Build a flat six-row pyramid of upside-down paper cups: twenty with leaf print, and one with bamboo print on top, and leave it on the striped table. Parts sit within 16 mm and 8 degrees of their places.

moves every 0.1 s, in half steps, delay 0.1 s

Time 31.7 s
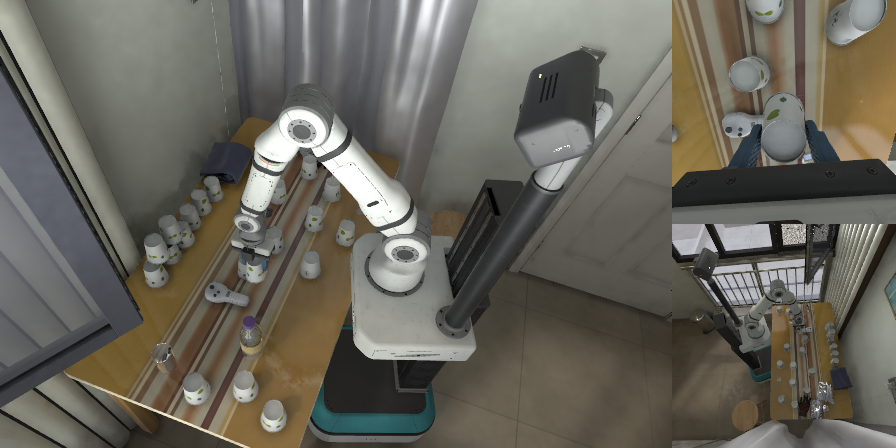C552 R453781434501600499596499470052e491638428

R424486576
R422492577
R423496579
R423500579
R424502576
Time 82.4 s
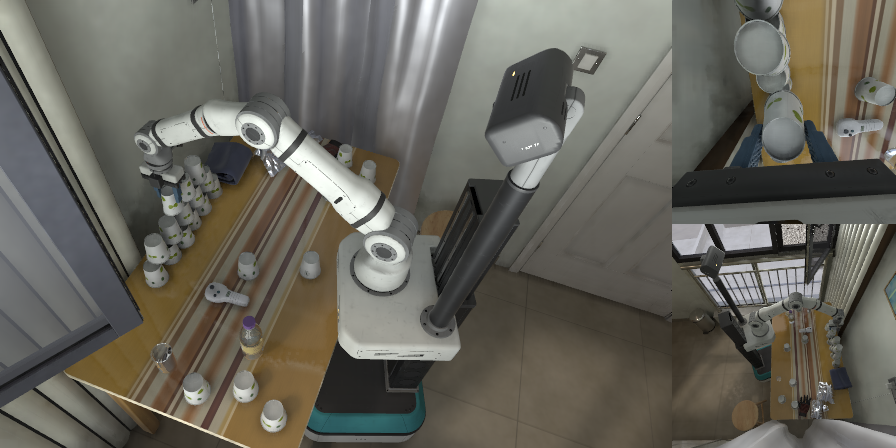C552 R391761474500600499595500470049e467659444

R486528517
R484542518
R488542514
R496532506
R501520502501500502522
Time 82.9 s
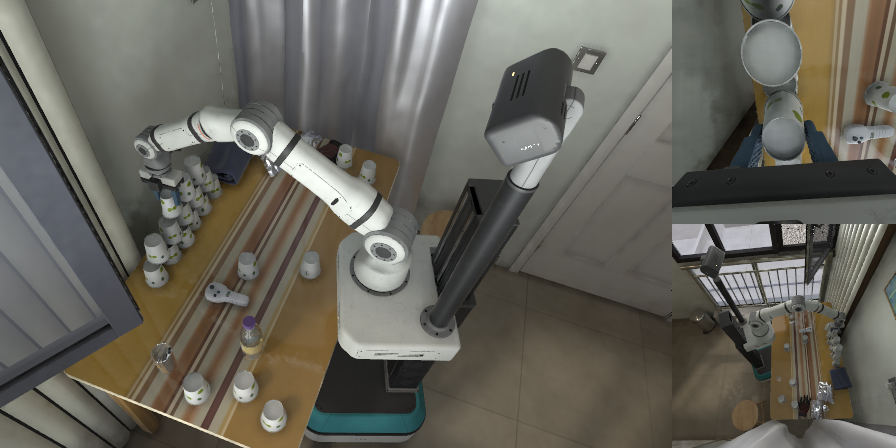C552 R388769477500600499595499470049e464666447

hold
R500502500500500500500
hold
hold
hold
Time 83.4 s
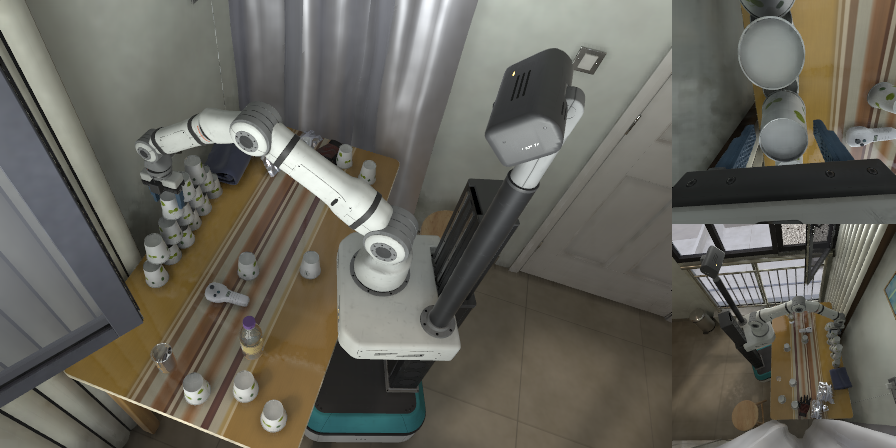C552 R388771477500600499595500470071e463667447

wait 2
R500474500
R502450499
R502436495
R506442484
R516460456
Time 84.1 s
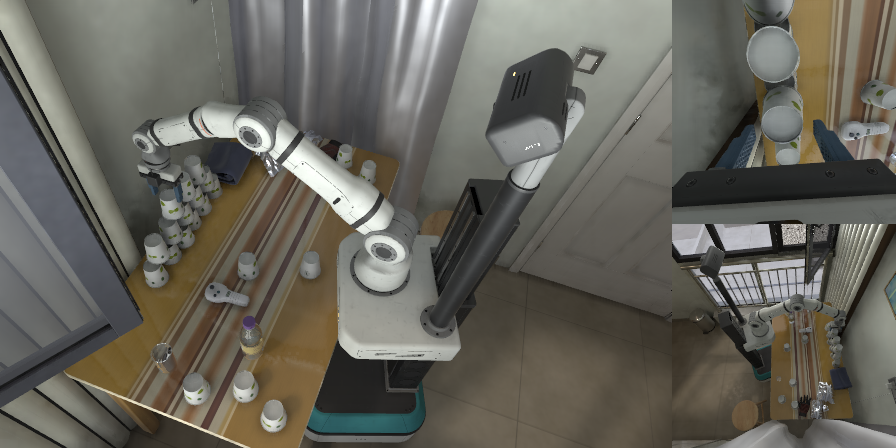C552 R389760476500600499595500470071e466661445

R527482427
R535502404
R536514397
R538522396
R538524396
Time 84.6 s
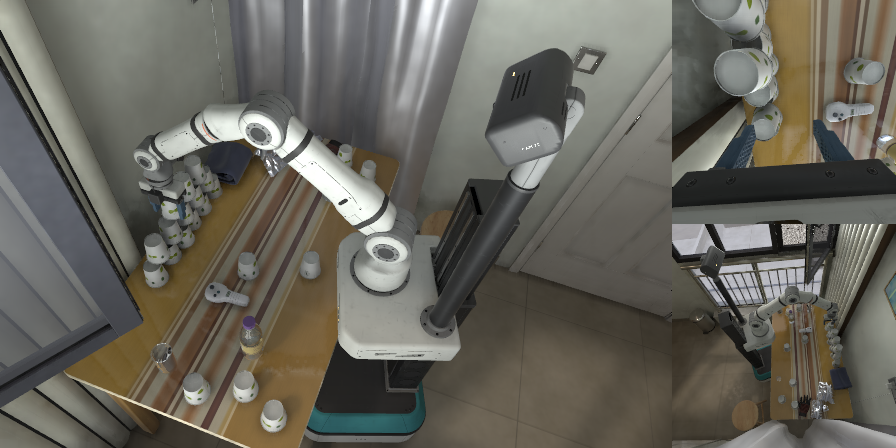C552 R396760455500600499595500470071e470651436

R538526396
R538528396
R539528398
R539528398
R537528399
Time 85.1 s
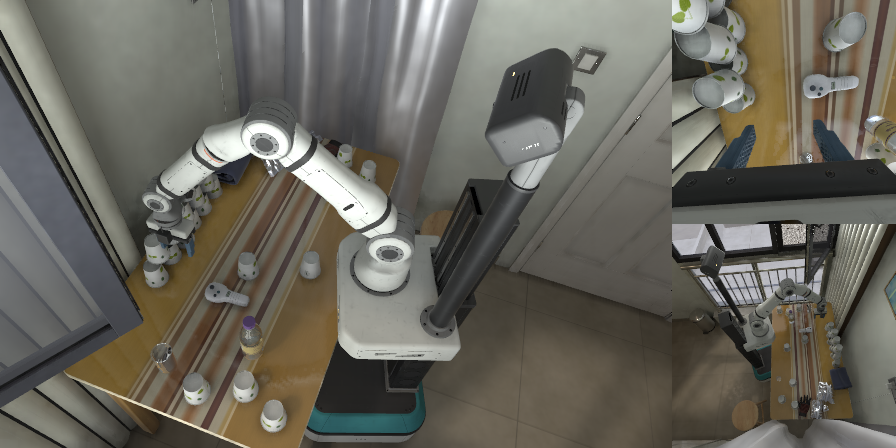C552 R407768425500600499595500470071e473645420

R536530397
R536528397
R538528396
R539528398
R537530399
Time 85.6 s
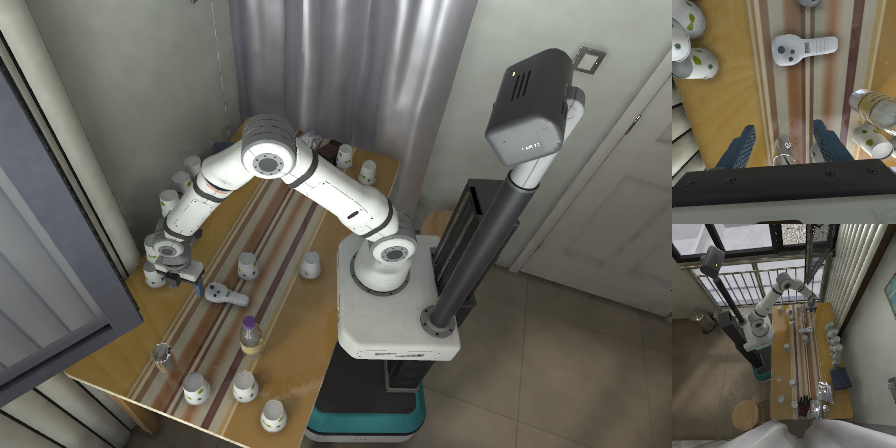C552 R415775401500600499595500470071e473644408

R537532399
R537532399
R535532400
R535534400
R536540402
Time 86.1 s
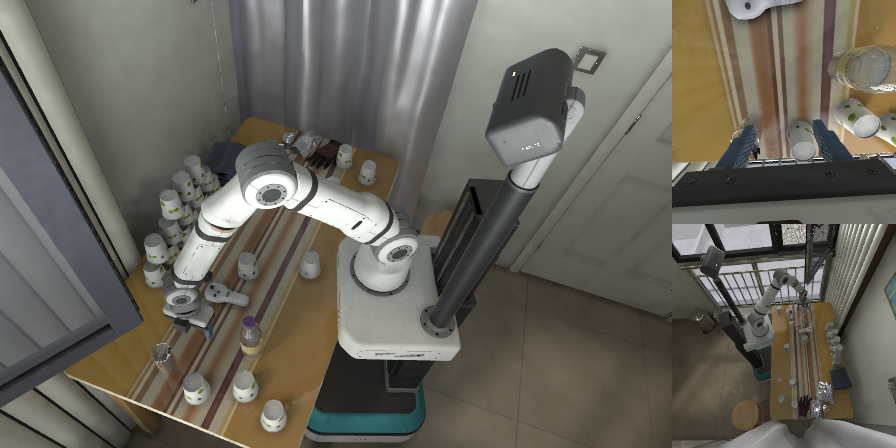C552 R425784372500600499595500470071e473648389

R532540408
R524536429
R514528451
R507516475
hold
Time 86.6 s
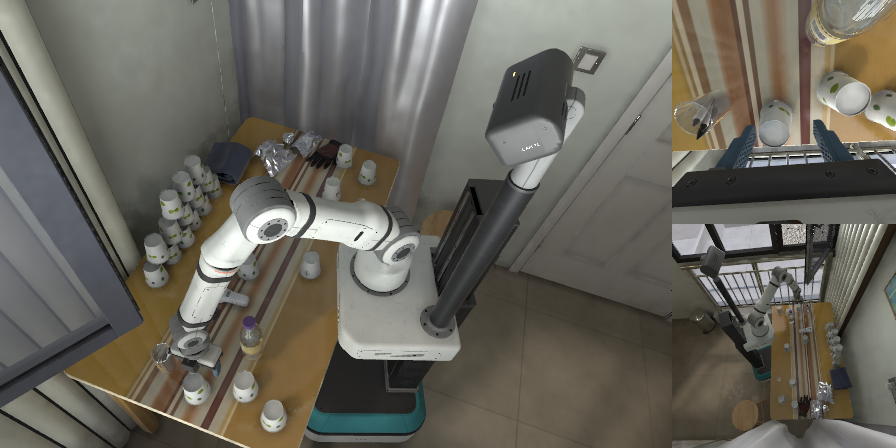C552 R431792355500600499595500470071e473654378

hold
hold
R486504488
R472514480501500497500
R466530476
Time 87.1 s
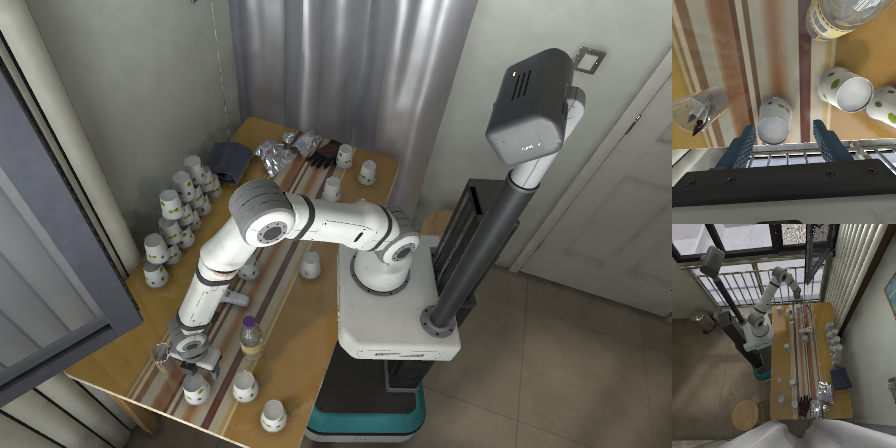C552 R428794353500600499595500470071e471657376

R469546479502500499497
R480560485501500502496
R492564492500500500508
R497554499498500501497
R498536501
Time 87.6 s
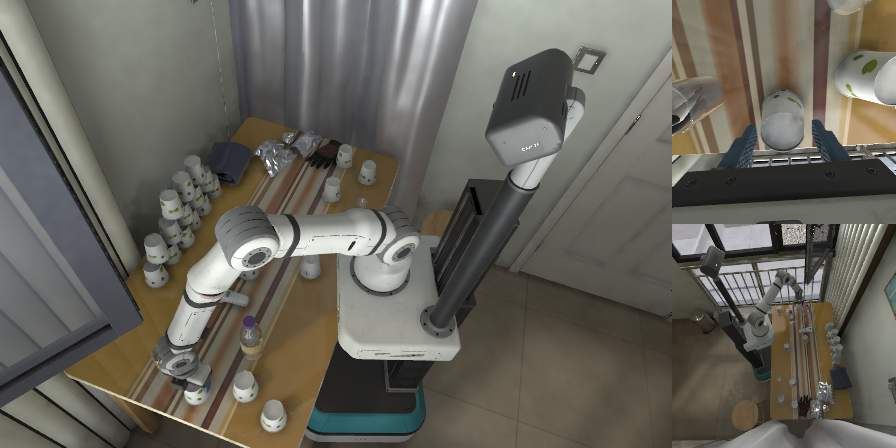C552 R423808350501600500595499470069e465670372

R501518502
R502506499500500500497
hold
R500498500500500500497
hold
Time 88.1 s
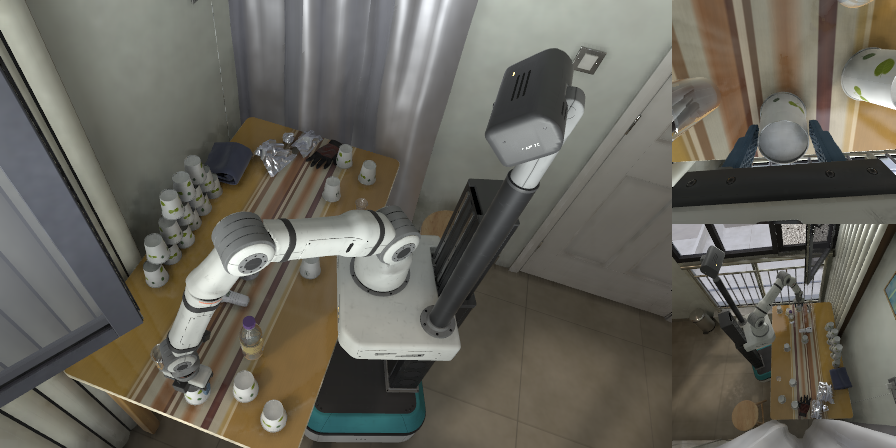C552 R423810350501600500595499470058e464672372

R501500502500500500497
hold
hold
R500500500500500500497
R500496500
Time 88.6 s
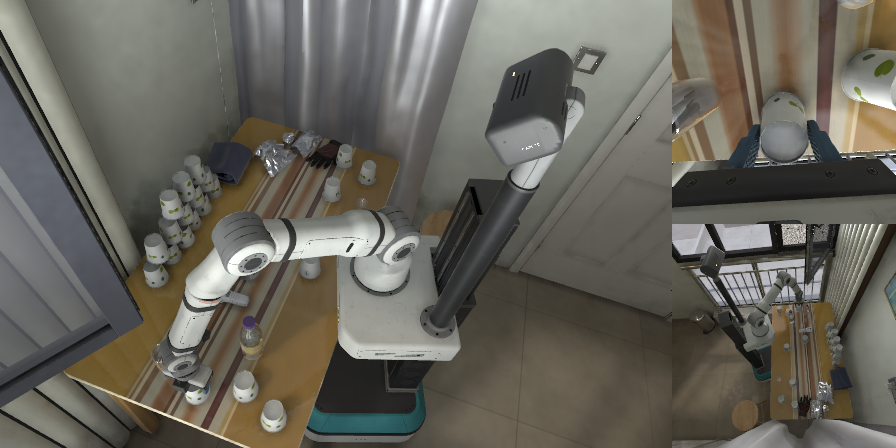C552 R423811350501600500595499470055e464671372

R502480504
R504458514
R508442540500500500497
R512436564500500500496
R508436584
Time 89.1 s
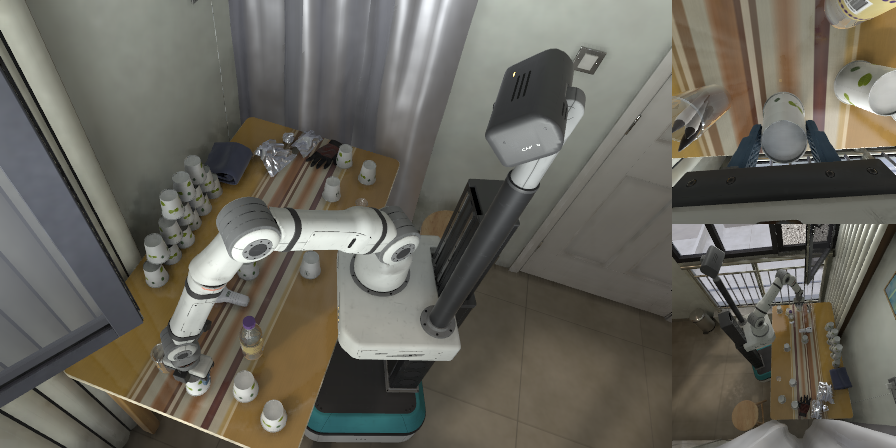C552 R425802356501600500595499470052e466665375

R500436591
R489440596
R480446596
R472450597502500499497
R465454596503500501496
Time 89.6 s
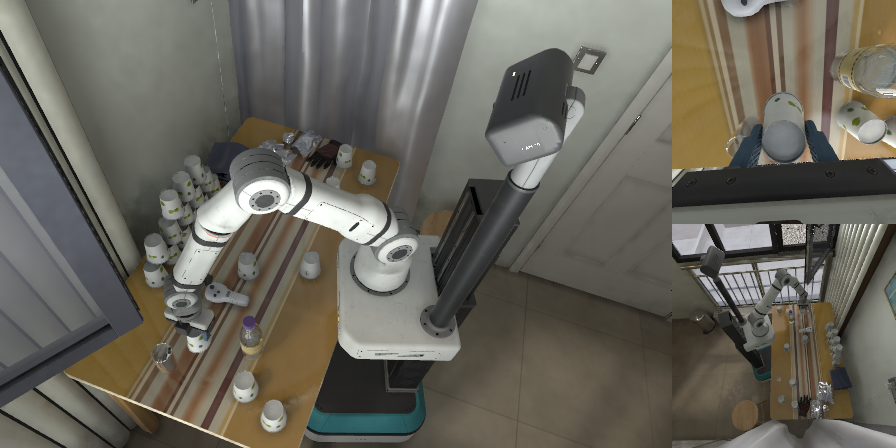C552 R422785382501600499595499470050e471649395

R461456595501500502508
R456460595500500500500
R454462596500500500508
R452462595
R454462596
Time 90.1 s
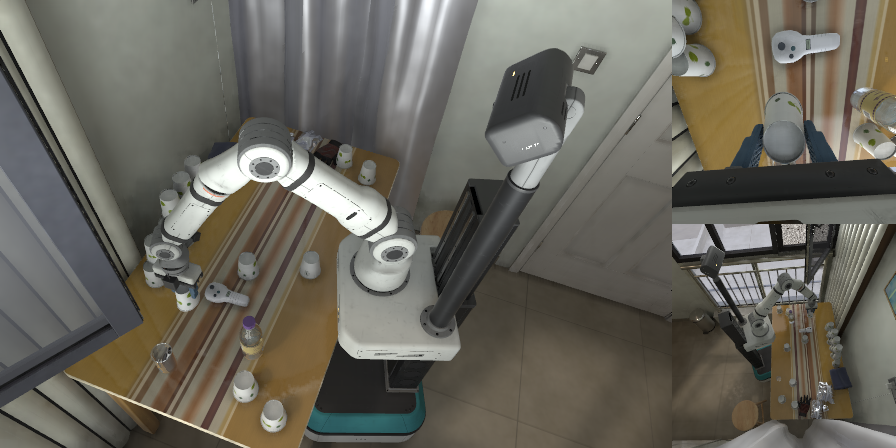C552 R411774408500600499595499470048e472646411

R454462596
R454464596
R452466597
R453470599
R451474598
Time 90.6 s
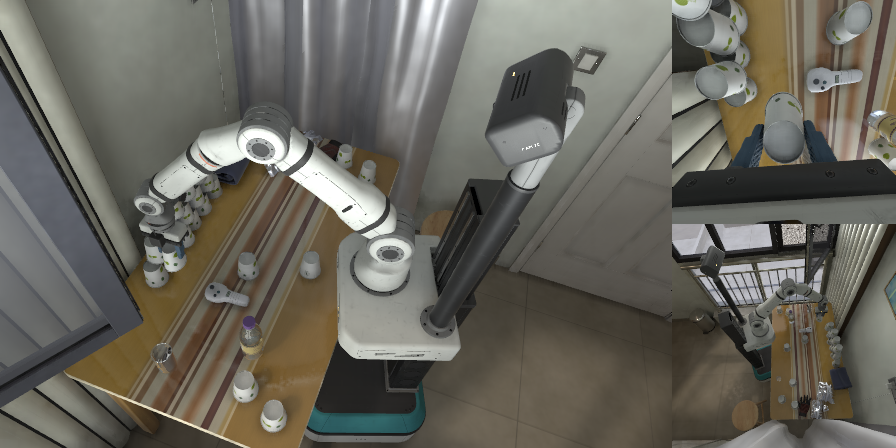C552 R400765430500600499595499470047e471647421

R449482598
R451492593
R461500576
R472506551
R485504526
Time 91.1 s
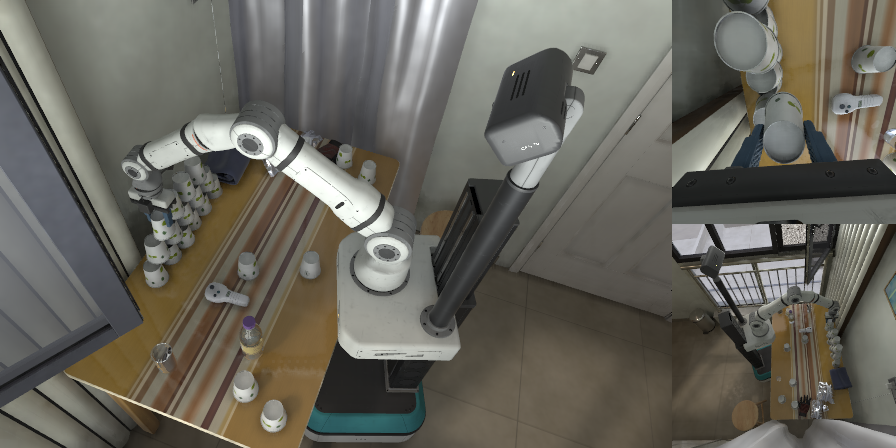C552 R388763454501600499595499470047e465657434

hold
hold
hold
R502500499500498500500
R499502503
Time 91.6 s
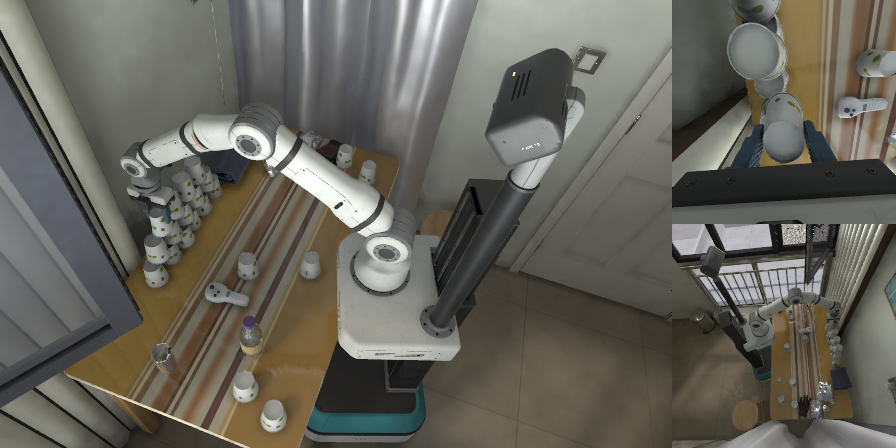C552 R387763455500600500595499470047e465658435

R489510509
R481518517
R480530519
R483532516
R491528508
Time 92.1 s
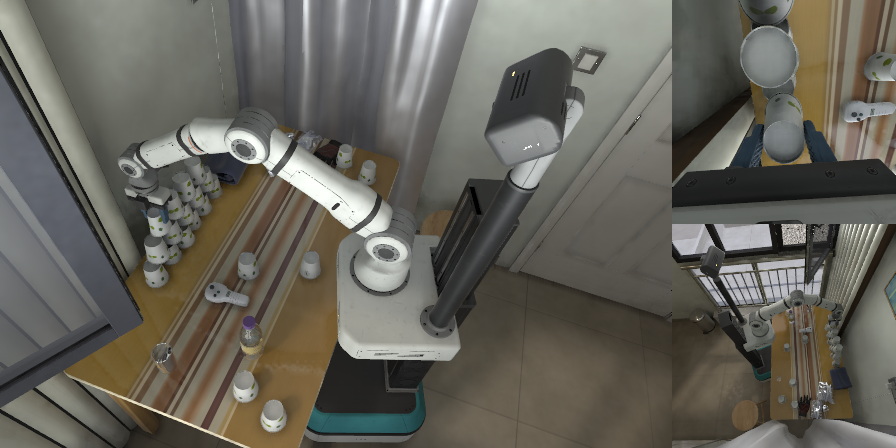C552 R383768459501600499596499470047e461665437

R496518502500500500524
hold
R500502500
hold
hold
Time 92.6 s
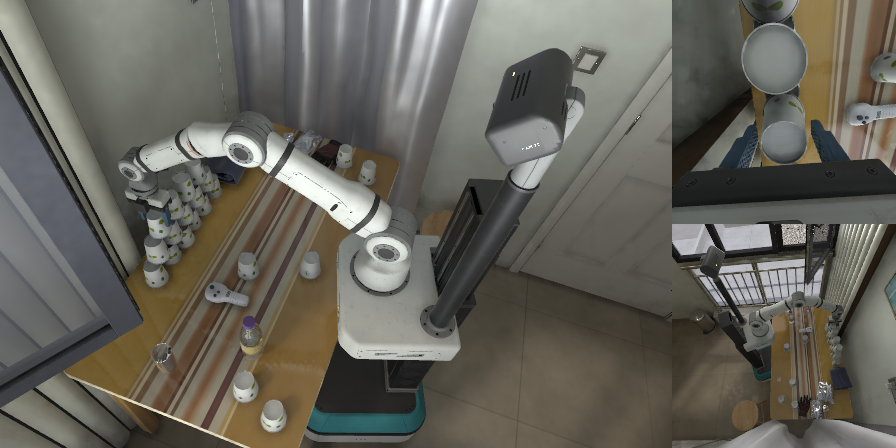C552 R383771459501600499596499470071e460667438

hold
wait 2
R500474500
R502448499
R504434494
R510442483
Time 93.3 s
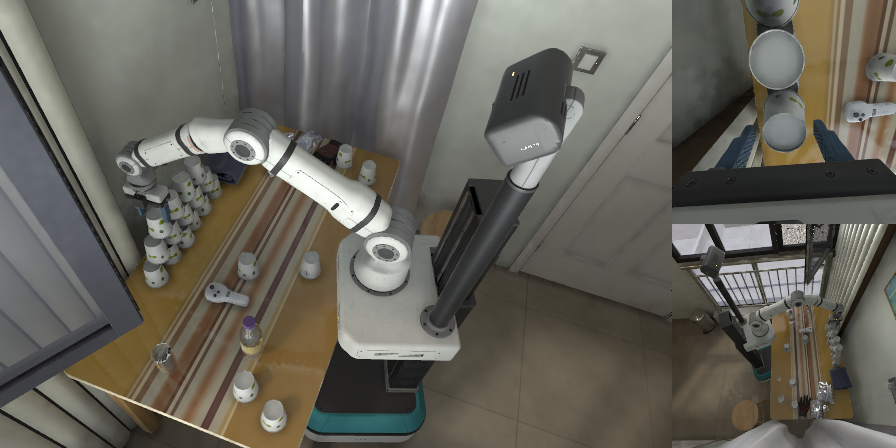C552 R383763459501600499596499470071e462662437

R523460457500504500500
R542482430500510500500
R553500412500512500500
R557512406500514500500
R557522404500514500500
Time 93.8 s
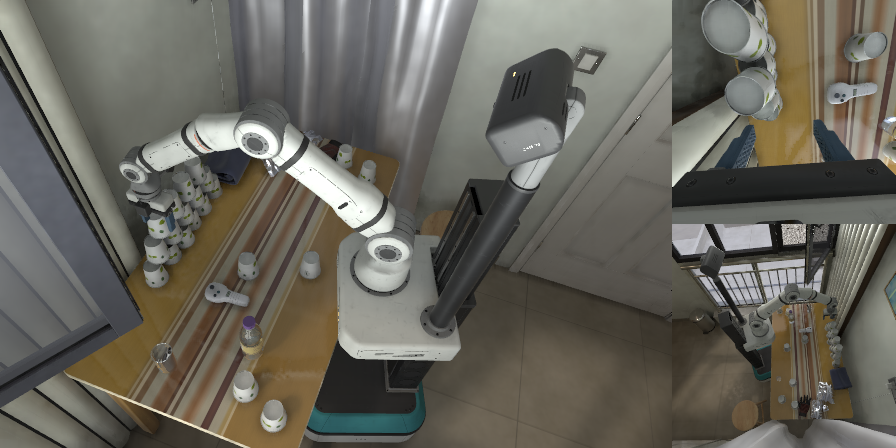C552 R393759441500600500593500463071e470649427

R557526406499514498500
R557526406499514498500
R557528406499514498500
R557528406500514500500
R557530406500516500500
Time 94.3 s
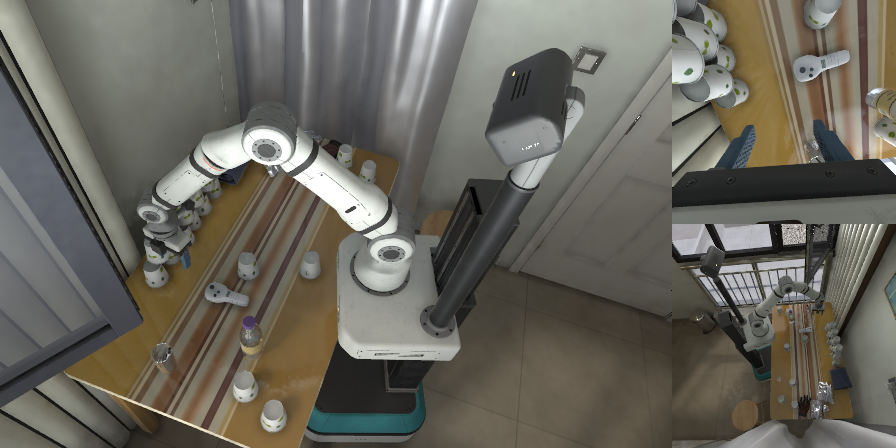C552 R406765419500600500588500452071e473644417

R556528406500516500500
R557528406499514498500
R557528406499514498500
R558530407497514499500
R559530409498514501500
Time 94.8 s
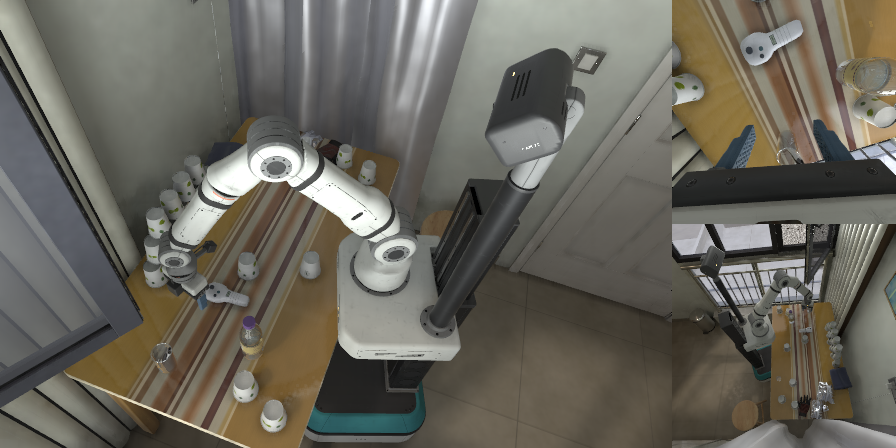C552 R421773394500600500581500441071e477641404

R562530410500514500500
R564530411499514498500
R568530414499514498500
R572532419498514501500
R575534422498514501500
